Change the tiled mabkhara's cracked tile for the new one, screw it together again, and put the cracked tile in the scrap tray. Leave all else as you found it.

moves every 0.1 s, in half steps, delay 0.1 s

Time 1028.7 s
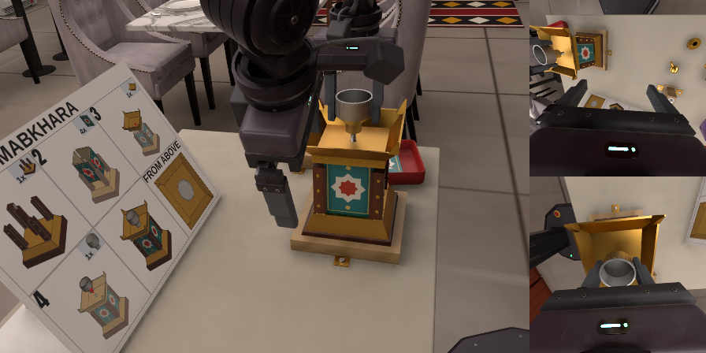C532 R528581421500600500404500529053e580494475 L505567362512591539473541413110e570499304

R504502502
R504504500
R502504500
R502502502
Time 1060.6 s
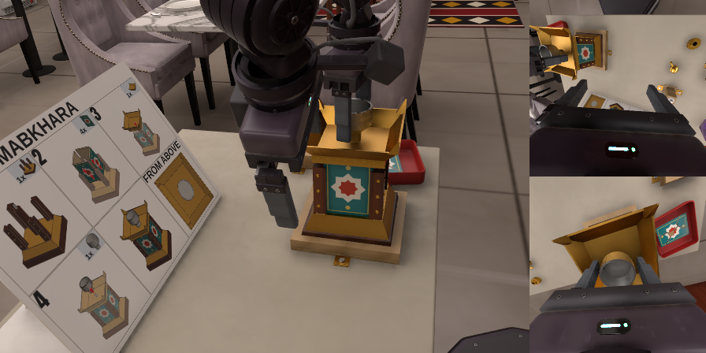C532 R528585421501600502543498590067e576498476 L505567362512591539473541413110e570499304

R502498502498440500500
R502498502500440502500
R504498502500440500500
R504498502500454500500
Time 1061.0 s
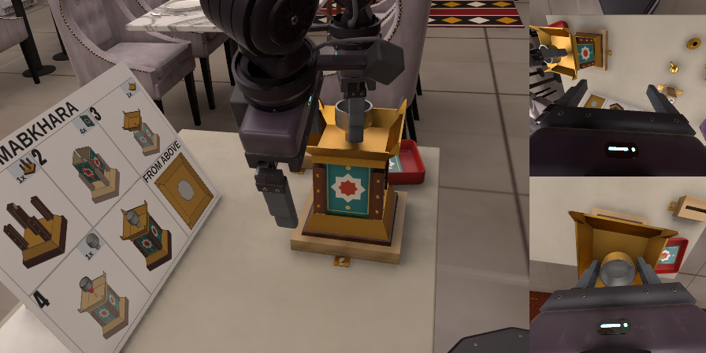C532 R528585421500600502498498600067e579495474 L505567362512591539473541413110e570499304

R502498500500478500500
hold
R502500502
hold
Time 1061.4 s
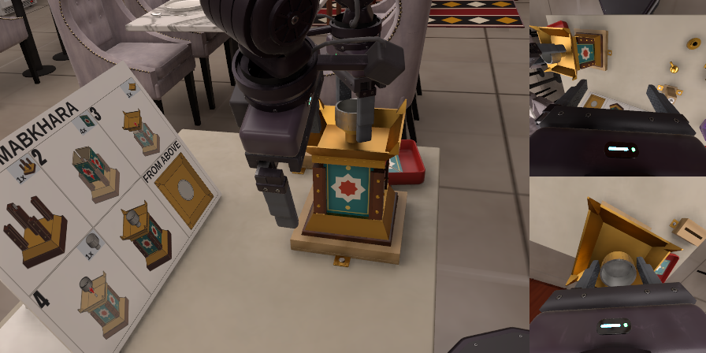C532 R528585421500600502476498597067e580493473 L505567362512591539473541413110e570499304

hold
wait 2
R502498502500500502493
hold
hold
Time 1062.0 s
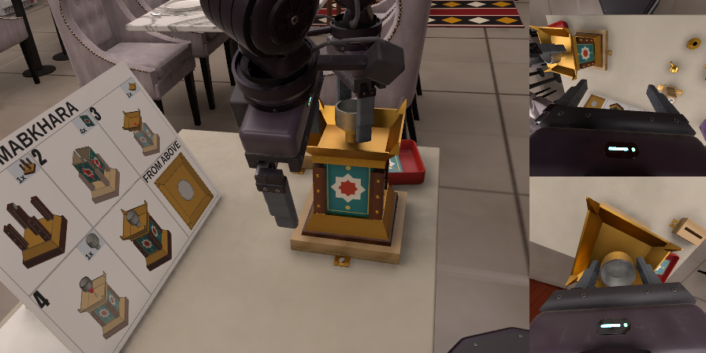C532 R528585421500600502476498597067e580493474 L505567362512591539473541413110e570499304

hold
hold
hold
hold
R504498502500500500493
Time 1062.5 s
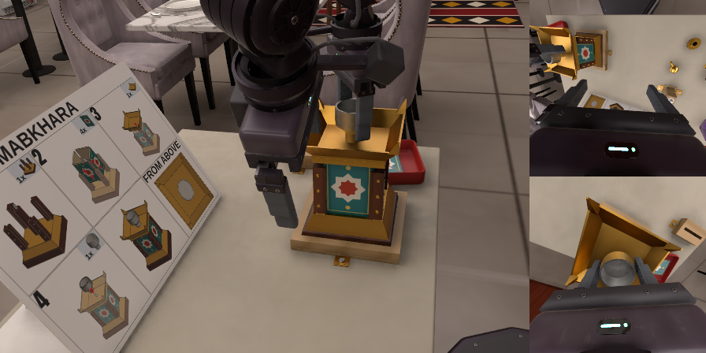C532 R528585421500600502477498597060e580493474 L505567362512591539473541413110e570499304

hold
R502498502500500500493
hold
R502498502500500500493
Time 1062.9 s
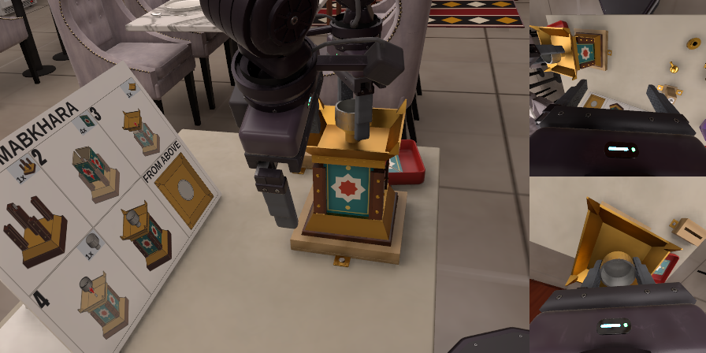C532 R528585421500600502476498597054e580493474 L505567362512591539473541413110e570499304

hold
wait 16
R504498502500518500500
R504500502500550500500
R504500502500572500500
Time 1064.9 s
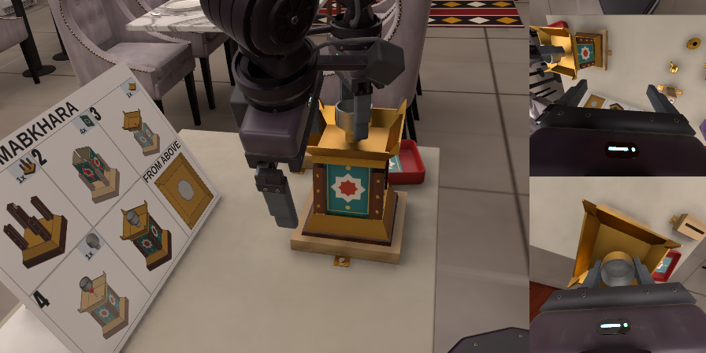C532 R528585421500600502487498599054e579494474 L505567362512591539473541413110e570499304

R504500500500576500500
R504498500500576500500
R504498500500578500500
R502498502500578502500
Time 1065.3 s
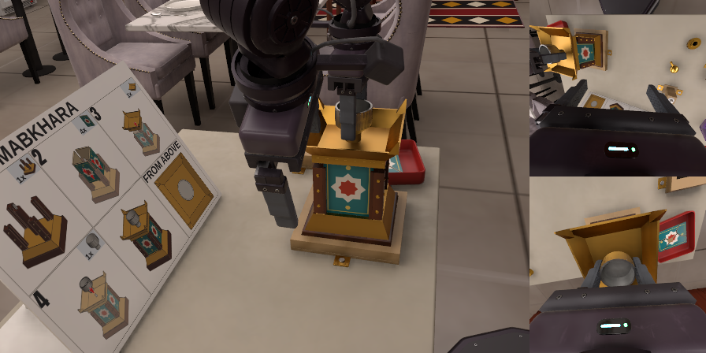C532 R528585421501600502544498590054e576498476 L505567362512591539473541413110e570499304

R502498502500578502500
R502498502500578500500
R504498500500578500500
R504498500500578500500
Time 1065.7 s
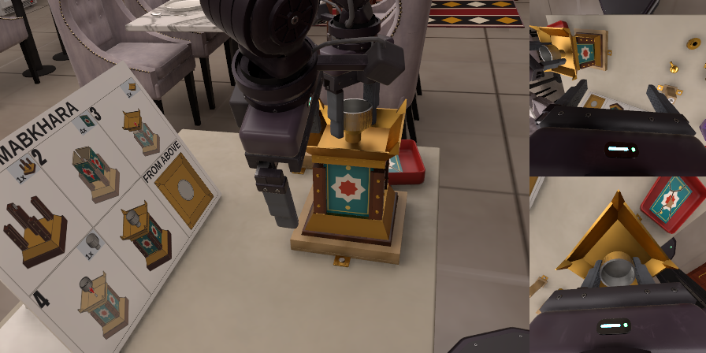C532 R528585421501600501591498542054e573504479 L505567362512591539473541413110e570499304

R502498502500578500500
R502498502500578500500
R502498502500578500500
R502498502500578500500
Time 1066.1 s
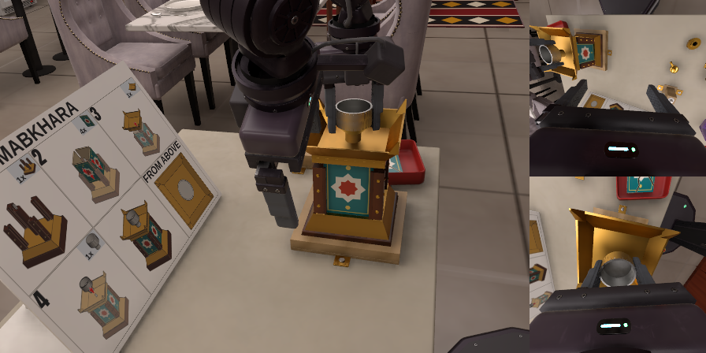C532 R528585421502600500599498484054e570508480 L505567362512591539473541413110e570499304

R502500502500578502500
R502500502500578502500
R502500502500578500500
R504500500500576500500
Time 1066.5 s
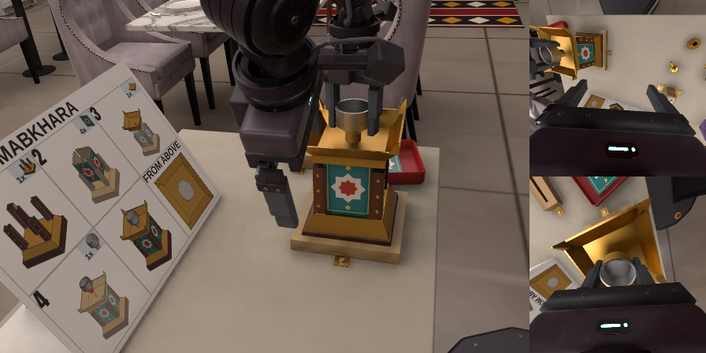C532 R528585421501600500572499431054e570510481 L505567362512591539473541413110e570499304

R504498500500578502500
R504498500500578500500
R504498502500560500500
R504498502500528500500
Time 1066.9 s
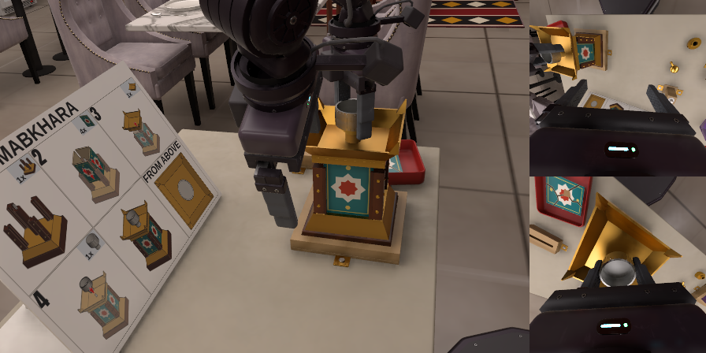C532 R528585421501600499526499403054e570510482 L505567362512591539473541413110e570499304

hold
hold
R504498502500500500514
hold
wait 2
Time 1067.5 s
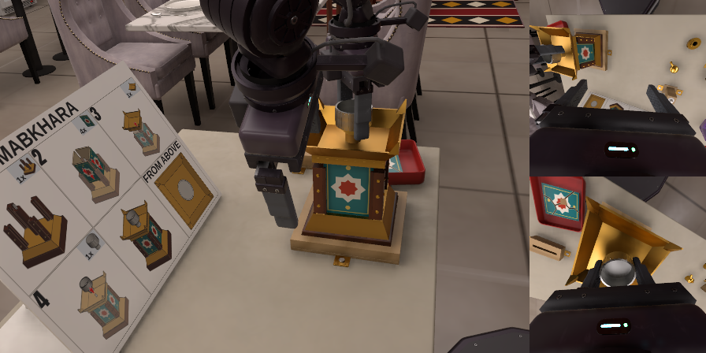C532 R528585421501600499523499403054e570510482 L505567362512591539473541413110e570499304

hold
hold
hold
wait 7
R502500502500486500500
